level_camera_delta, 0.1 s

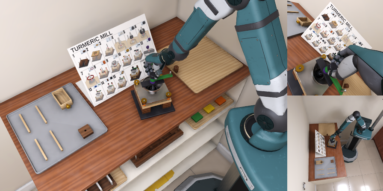R 32 841 781, -1 100 -1, -64 0 77, 21, tips 15 29 124, 23 65 125, 6 64 125. Base. Camera 1029, -1 78 62, 100 1 0

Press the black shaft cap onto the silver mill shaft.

R500505500500500499485t501521493i498489497m500491497 B500500500
